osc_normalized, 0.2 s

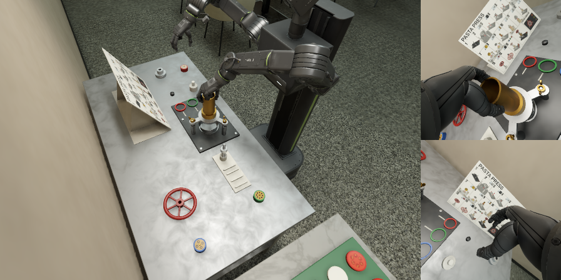R 437 -299 292, 0 1 -100, 100 -1 0, 58, tips 12 4 105, 20 75 106, 5 75 106, -8 34 55, -18 33 50. L 456 -14 203, -1 0 -100, -93 36 1, 48, tips 14 -8 105, 20 -70 105, 5 -68 105, -8 -36 47, -18 -35 43. Base. Camera 816 653 916, -29 -53 -80, -88 48 0

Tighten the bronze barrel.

[0.000, 0.000, 0.000, 0.000, 0.000, 0.000, -0.45, 0.000, 0.000, 0.000, 0.000, 0.000, 0.000, 0.000, 0.000, 0.000, 0.000, 0.000, 0.000, 0.000, 0.000, 0.000, 0.003, -0.003, -0.006, -0.008, 0.004, -0.227, 0.17, -0.006, 0.003, -0.005, 0.000, 0.000, 0.000, 0.000, 0.000, 0.000, 0.000, 0.000, 0.000, 0.000, 0.000, 0.000, 0.000, 0.000, 0.000]
